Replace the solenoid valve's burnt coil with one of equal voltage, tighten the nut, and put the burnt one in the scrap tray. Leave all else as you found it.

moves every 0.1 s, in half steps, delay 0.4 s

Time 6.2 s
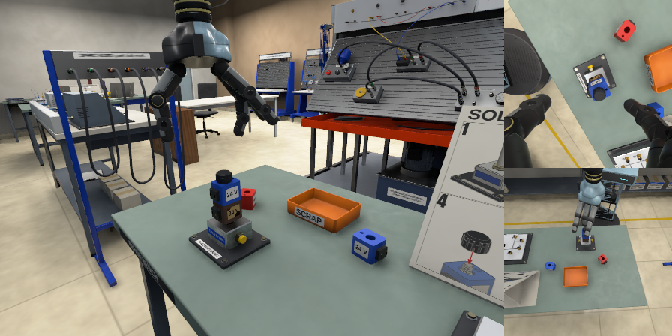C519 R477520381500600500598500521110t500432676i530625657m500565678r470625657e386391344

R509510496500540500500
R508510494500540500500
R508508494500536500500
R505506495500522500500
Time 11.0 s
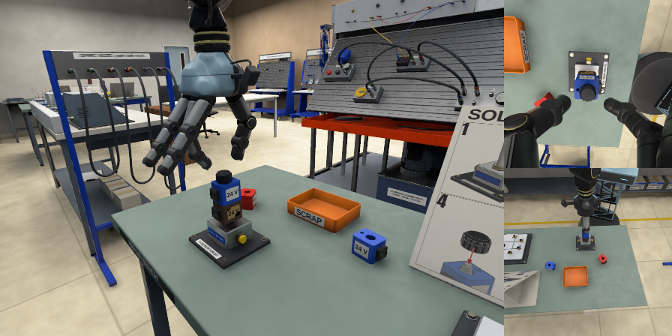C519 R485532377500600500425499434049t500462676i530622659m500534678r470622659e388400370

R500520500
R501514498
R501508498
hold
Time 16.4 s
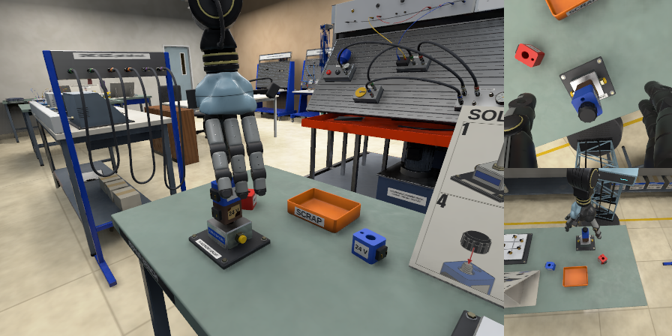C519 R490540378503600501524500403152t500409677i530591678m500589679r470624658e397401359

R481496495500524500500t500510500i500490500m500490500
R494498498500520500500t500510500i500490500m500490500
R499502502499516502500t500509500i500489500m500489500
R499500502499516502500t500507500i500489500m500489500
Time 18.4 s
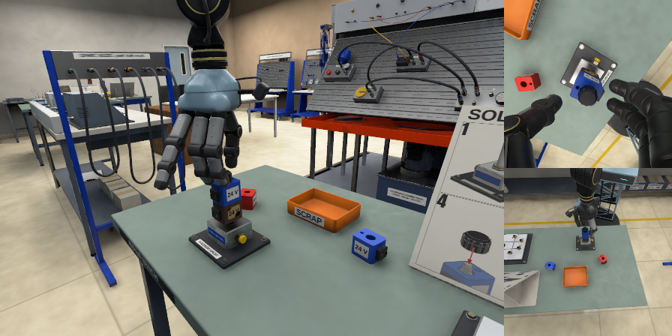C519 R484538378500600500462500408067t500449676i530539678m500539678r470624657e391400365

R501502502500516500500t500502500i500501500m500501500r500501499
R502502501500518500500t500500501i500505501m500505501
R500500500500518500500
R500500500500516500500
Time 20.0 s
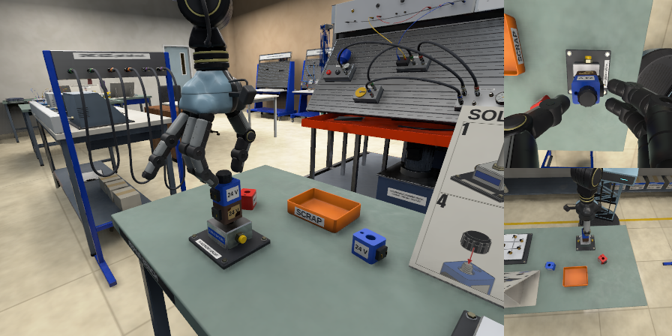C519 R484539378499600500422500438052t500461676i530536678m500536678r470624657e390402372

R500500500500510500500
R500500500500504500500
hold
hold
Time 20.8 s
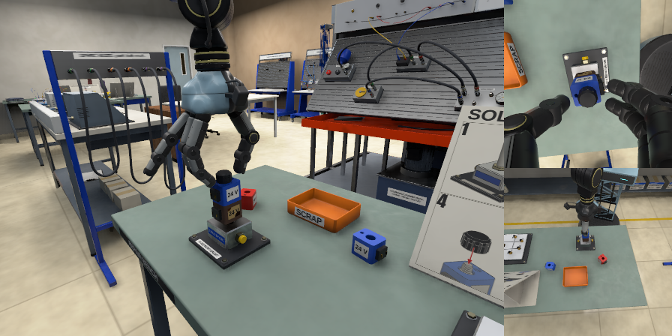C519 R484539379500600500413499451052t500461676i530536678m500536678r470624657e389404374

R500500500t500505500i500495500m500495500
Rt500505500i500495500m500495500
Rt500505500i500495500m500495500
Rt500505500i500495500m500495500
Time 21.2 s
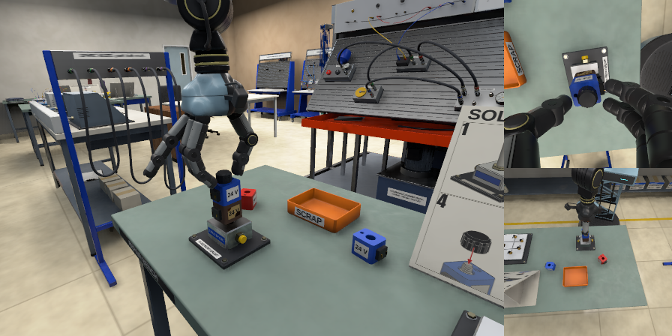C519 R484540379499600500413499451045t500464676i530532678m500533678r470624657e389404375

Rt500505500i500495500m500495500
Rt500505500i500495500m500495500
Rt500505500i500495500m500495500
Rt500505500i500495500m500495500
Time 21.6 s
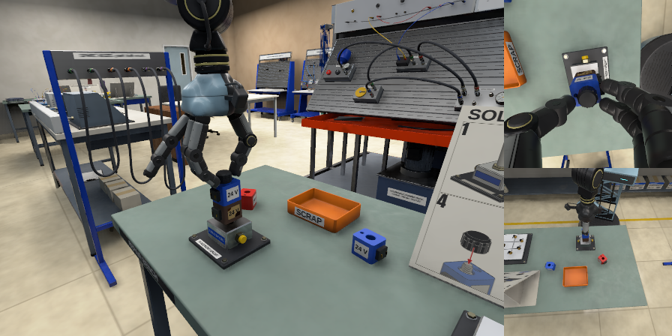C519 R484540379500600500413499450033t500470676i530526678m500527678r470624657e389404375

Rt500499500i500495500m500495500
Rt500499500i500495500m500500499
Ri500495500
Ri500495500
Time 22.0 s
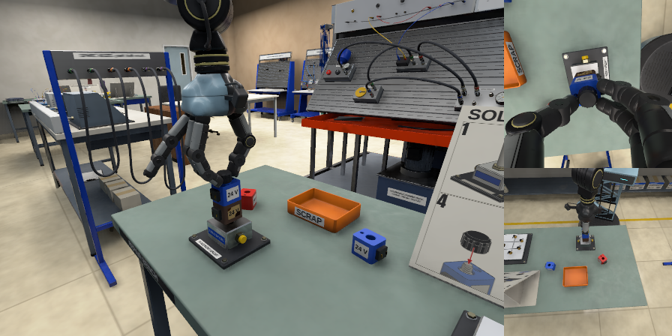C519 R484540379500600500413500450023t500475676i530520678m500521678r470624657e389404375

Ri500495500
Ri500495500
Rt500506498i500496498m500497499r500500501
Rt500516495i500489495m500490497r500495505
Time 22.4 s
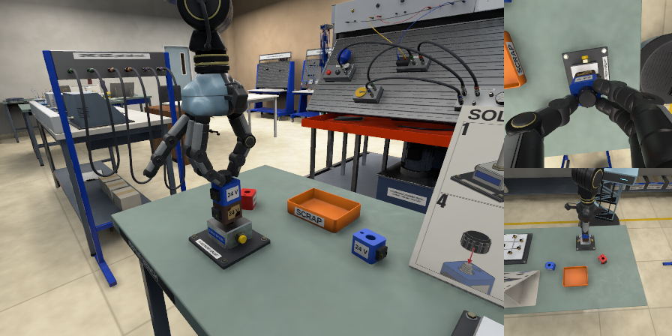C519 R484540379500600500413499450024t500474676i530515678m500521678r470624657e389404375

Rt500517493i500489494m500489496r500493506
Rt500518493i500488494m500488496r500491508
Rt500519492i500486494m500485495r500492507
Rt500522491i500484493m500483494r500492506
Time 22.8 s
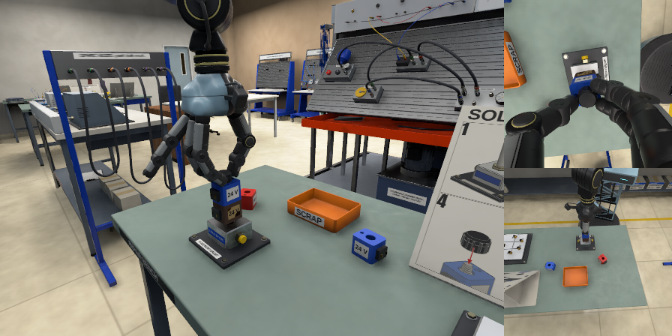C519 R484540379500600500413499451023t500475676i530511678m500521677r470625657e389404375

Rt500521491i500485493r500492506
Ri500486493m500484494
R500498500500498500500i500487494
R498498499500484500500
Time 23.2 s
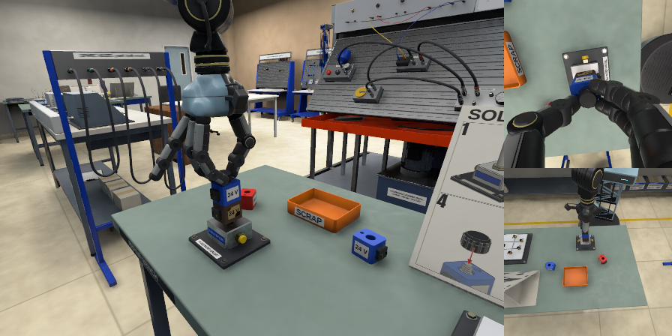C519 R484540379499600500413499451019t500477675i530509677m500520677r470615665e389404375

R497496497500468500500
R497498497500462500500
R497498497500460500500t500523490i500484493m500482493
R497496497500460500500t500526488i500482491m500479491
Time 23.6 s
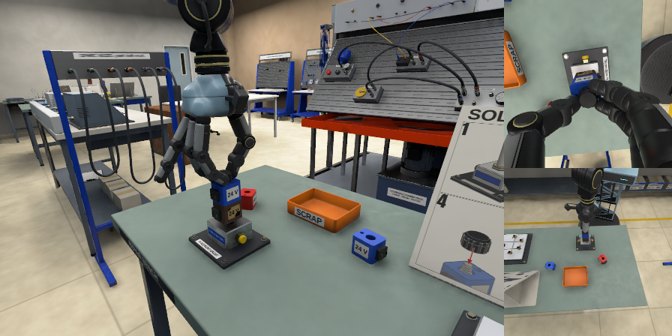C519 R484540379499600500414499449019t500477675i530509677m500519677r470608670e390404375

R497496497500462500500t500529486i500480490m500477490
R497496497500462500500
R497496497500460500500
R499496496500460500500
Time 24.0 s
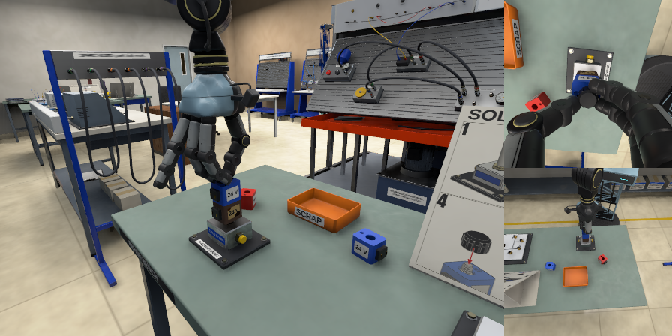C519 R484540379499600500431499427019t500478675i530509677m500519677r470608670e390403371

R499496498500462500500
R499496498500462500500
R499496498500462500500
R499496498501462498500
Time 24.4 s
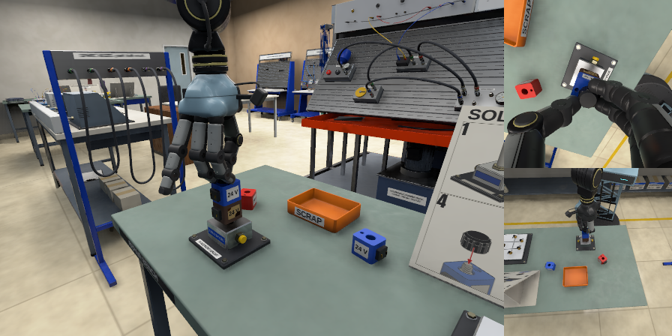C519 R483540378499600500452499412018t500478675i530509677m500519677r470608670e391401368

R499496498501460498500
R499494498500460500500
R501494496500462500500
R501494496500462500500
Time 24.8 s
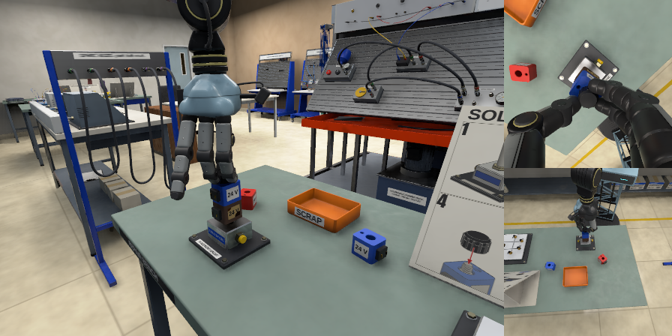C519 R483540378499600499481499402018t500478675i530509677m500520677r470608670e392400364

R501494496500460500500
R501494496500460500500
R501494496500462500500
R502494494502462501500
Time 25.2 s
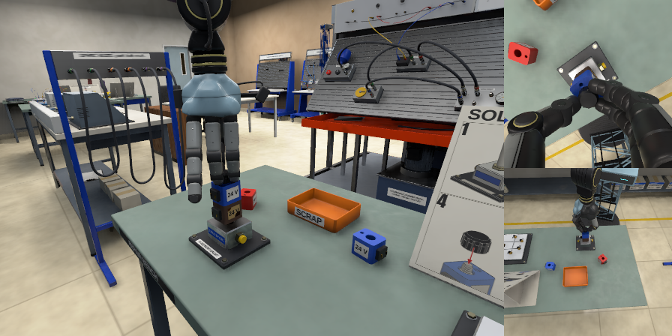C519 R483540377500600499510499401018t500478675i530509677m500520677r470608670e393399361

R502494494502462499500m500476489
R503494497501462498500
R503494497500460500500
R503494497500460500500
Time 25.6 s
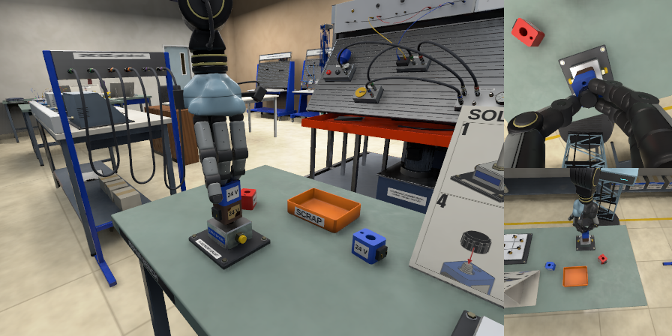C519 R483540376500600499538499408018t500478675i530509677m500520677r470608670e394399358

R503494497500462500500
R503494497501462498500
R502494499502462501500
R502494499502462501500
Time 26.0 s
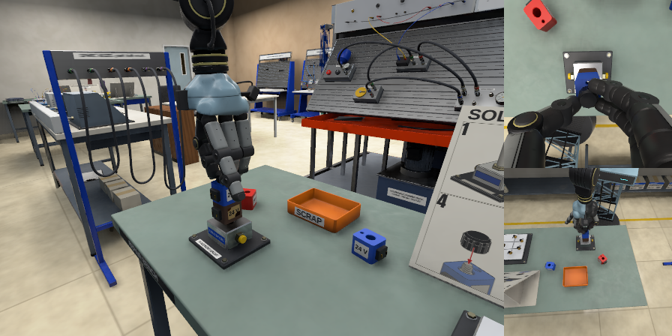C519 R483540376500600499563499422018t500478675i530509677m500520677r470608670e396398355

R502494499500460500500
R502494501501460498500
R502494501500464500500
R502494501502478501500
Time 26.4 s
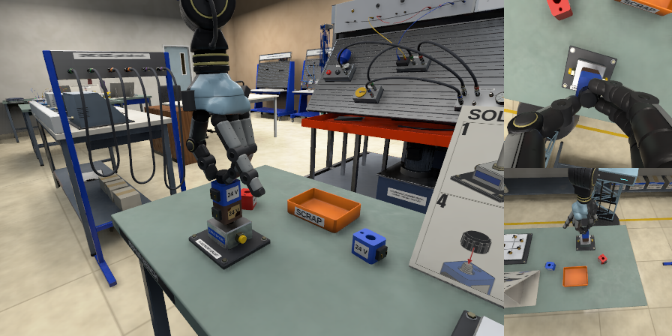C519 R484540375500600499582500443018t500478675i530509677m500520677r470608670e397398352

hold
hold
R501494502500484500500
R502494501500466500500t500528487i500481491m500475489
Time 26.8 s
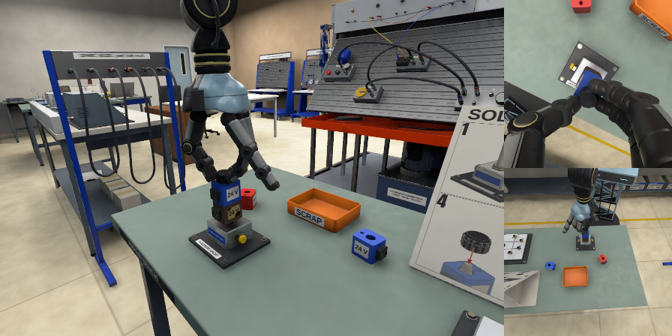C519 R484540375500600499594499467018t500478675i530509677m500520677r470608670e398398349

R502494501501460498500
R501494502501460498500
R501494502500460500500
R503496503502458501500
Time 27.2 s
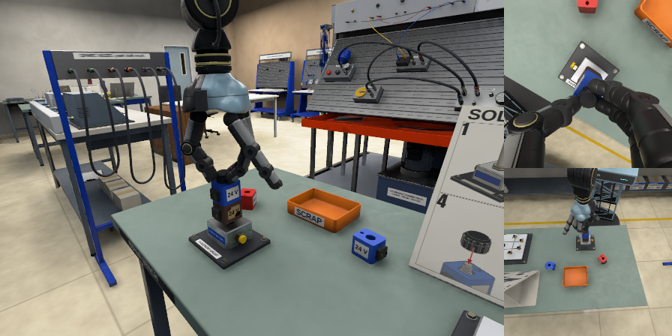C519 R484540375500600499596500473018t500478675i530509677m500520677r470608670e399398348

R503496503502458501500
R501494502500460500500
R501494502500460500500
R501494504500460500500
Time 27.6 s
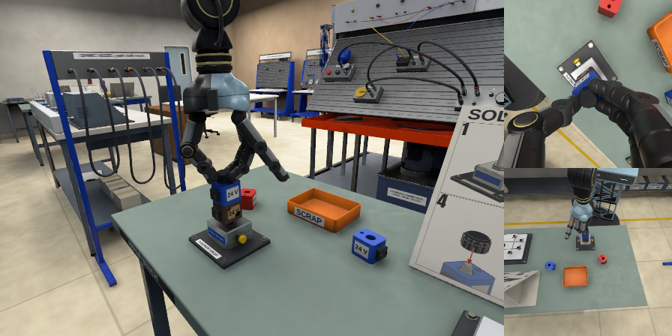C519 R485540375501600499600499505018t500478675i530509677m500520677r470608670e400398346

R501496504502458501500
R501496504502458501500
R501496504500460500500
R500496506500460500500
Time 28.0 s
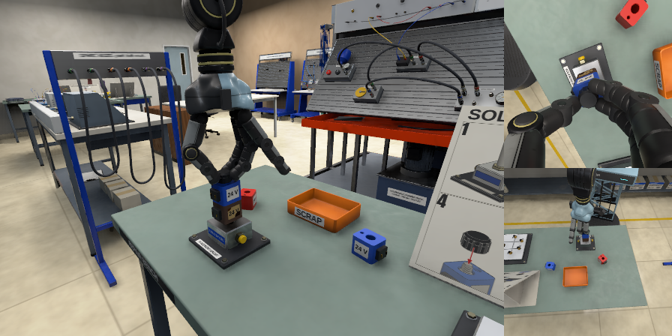C519 R486540375501600500594499535018t500478675i530509677m500520677r470608670e401398343

R500496506500460500500
R500496506499460502500
R500496506499460502500
R498496506502460501500
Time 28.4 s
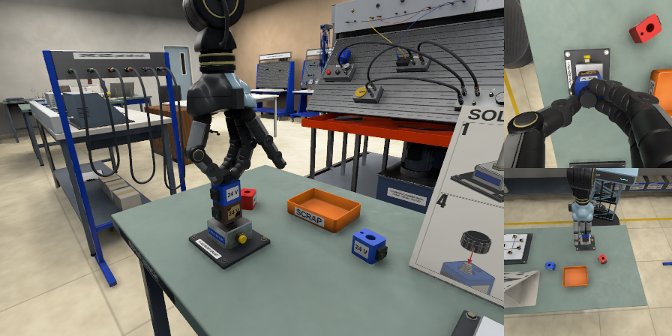C519 R486540375501600500579499561018t500478675i530509677m500520677r470608670e403399340

R498496506502458501500
R498494506500458500500
R498494506500460500500
R497494505500460500500
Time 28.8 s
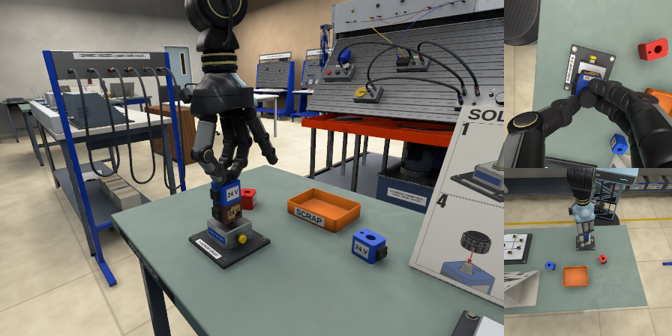C519 R487540376501600500558500581018t500478675i530508677m500519677r470608670e405399338

R497496505499460502500i500483492m500475488
R497496505499460502500
R497496505501460502500
R495496503502460501500
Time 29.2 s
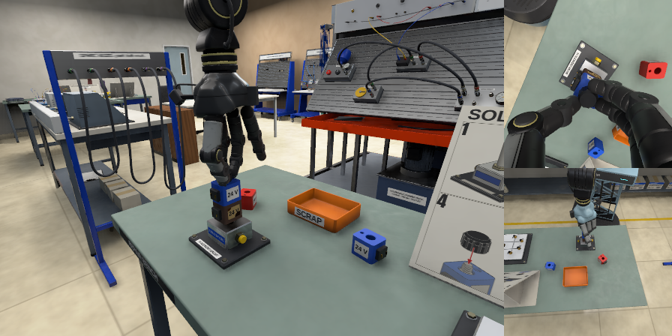C519 R487540376501600500531499595018t500478675i530509677m500520677r470608670e406400335

R495496505500460500500
R495496505500458500500
R495496503499460502500
R495496503499460502500
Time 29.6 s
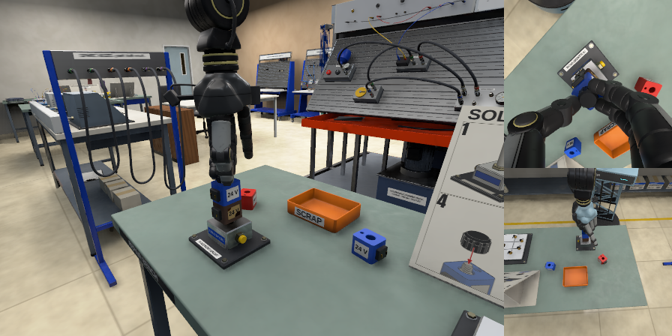C519 R487540377500600501502499600018t500478675i530509677m500520677r470608670e407400332

R495496503500460500500
R493496502500460500500
R493496502500460500500
R493496502499458502500
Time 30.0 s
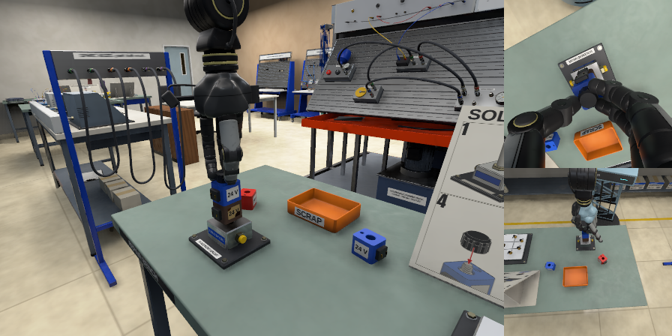C519 R487540377500600501473499596018t500478675i530509677m500520677r470608670e409401329

R493496502499458502500
R493496502499460502500
R493496502500460500500
R493496502500460500500
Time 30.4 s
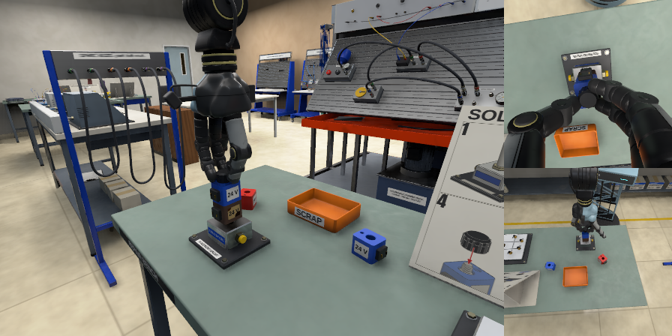C519 R487540378501600501449500586018t500478675i530509677m500519677r470608670e410401327

R492496500499460502500
R491496502499460502500
R491496502500460500500
R491496502500458500500
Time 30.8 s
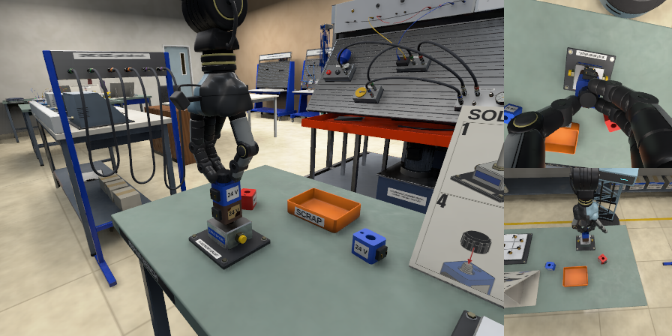C519 R487540379500600501423500564018t500478675i530509677m500519677r470608670e411402324

R492496500499458502500
R492496500499460502500
R492496500500460500500
R492496500500460500500
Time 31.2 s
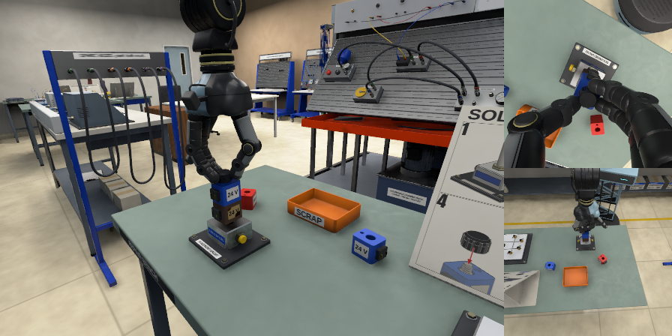C519 R486540379500600501408500539018t500478675i530509677m500519677r470608670e412403321

R492496500499460502500
R492496498499462502500
R494496498500476500500
hold
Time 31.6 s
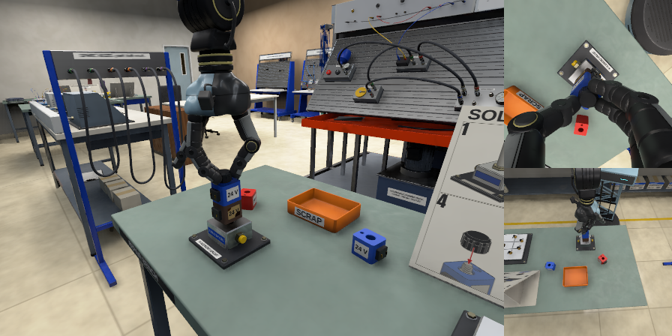C519 R486540379500600501401500514018t500478675i530508677m500519677r470608670e414404317

hold
Rt500521490i500487494m500480491
Rt500507497i500496498m500493497
Rt500499500i500501500m500501500
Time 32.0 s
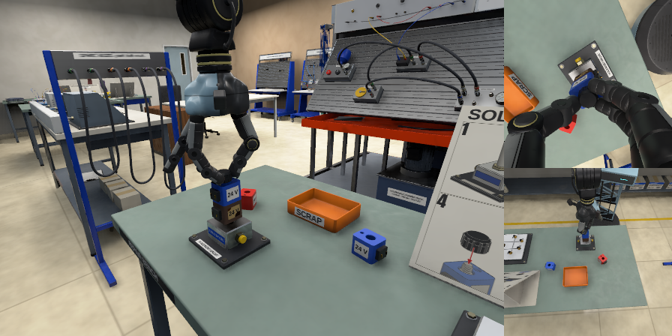C519 R485540379500600501401500488018t500478675i530509677m500519677r470608670e415405314

hold
Ri500501500m500501500
Rt500501500m500501500
Rt500499500i500503500m500503500
Rt500494499i500510499m500507500r500505496
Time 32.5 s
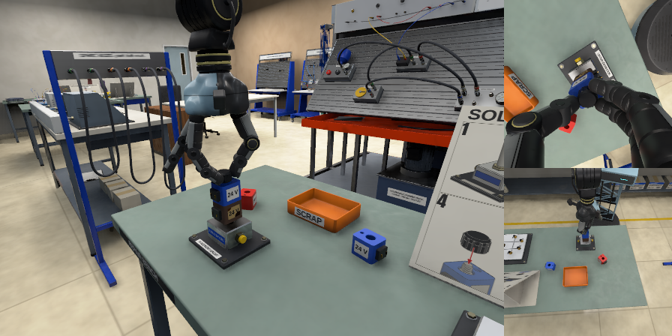C519 R485540379500600501401500488022t500475675i530510678m500520677r470608670e415405314

Rt500489500i500520500m500511501r500511492
Rt500485499i500525500m500513501
Rt500490500i500517501r500508494
Rt500496500i500507500m500504500r500505496
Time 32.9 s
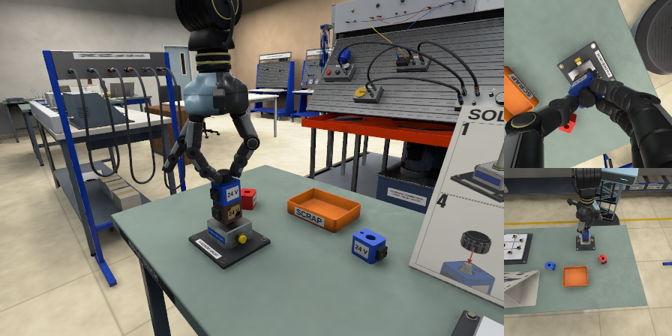C519 R485539379500600500401500488026t500474676i530512678m500523677r470608670e414405314

R501500498500504500500t500501500r500505496
R502500499500520500500t500502500m500499500r500505496
R504500501500540500500r500505496
R504498501500564500500r500505496
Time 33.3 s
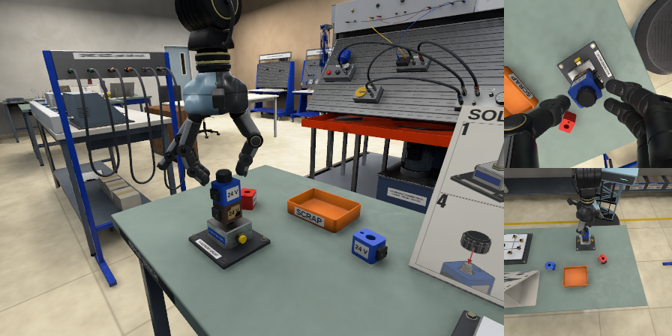C519 R485539379499600500401500488050t500462675i530534678m500534678r470617664e414404314

R506498500500584500500
R507500498500594500500
R507502498500594500500
R507500496500594500500r500502498
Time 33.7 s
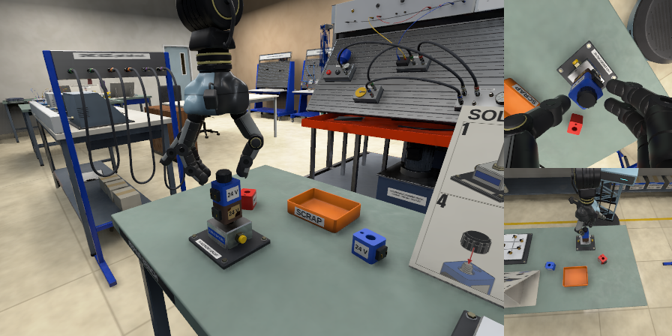C519 R485539379500600500400499503050t500462675i530535678m500535678r470621660e414404316

R505498495500594500500
R503500495499594502500
R502500492499594502500r500503497
R503500490498596499500
